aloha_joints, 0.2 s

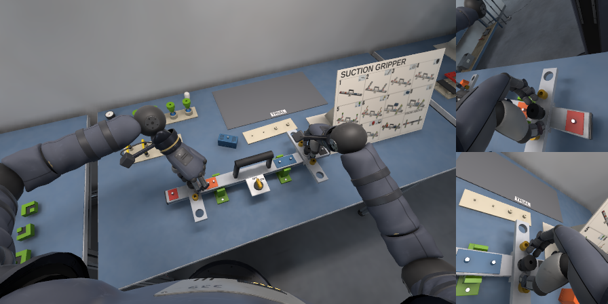R joints 17 28 -25 107 16 -77 29, 537 -215 104, -1 -1 -100, 100 2 -1, 37, tips 15 20 124, 24 72 125, 6 72 125, -10 40 61, -22 39 55. L joints 42 48 -63 106 93 -75 -72, 377 143 105, -1 1 -100, 47 88 1, 37, tips 15 -21 124, 24 -72 125, 7 -73 126, -10 -41 61, -22 -39 54. Torso joints 811. Base. Head 6 57. Camera 120 7 689, 54 6 -84, 10 -99 0
[0.738, 0.835, -1.105, 1.853, 1.620, -1.301, -1.252, 0.38, 0.015, -0.021, 0.124, 0.024, -0.072, 0.125, 0.007, -0.073, 0.126, -0.010, -0.041, 0.061, -0.022, -0.039, 0.054, 0.297, 0.497, -0.428, 1.872, 0.286, -1.345, 0.501, 0.38, 0.015, 0.020, 0.124, 0.024, 0.072, 0.125, 0.006, 0.072, 0.125, -0.010, 0.040, 0.061, -0.022, 0.039, 0.055, 0.811, 0.000, 0.000, 0.000, 0.103, 0.994]

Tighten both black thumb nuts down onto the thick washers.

[0.610, 0.960, -1.047, 2.023, 1.413, -1.005, -0.761, 0.39, 0.015, -0.020, 0.124, 0.024, -0.073, 0.125, 0.007, -0.073, 0.126, -0.010, -0.041, 0.063, -0.021, -0.039, 0.059, 0.363, 0.656, -0.468, 1.781, 0.771, -1.137, -0.019, 0.39, 0.015, 0.020, 0.124, 0.024, 0.073, 0.125, 0.006, 0.073, 0.125, -0.010, 0.040, 0.064, -0.022, 0.039, 0.056, 0.811, 0.000, 0.000, 0.000, 0.102, 0.993]
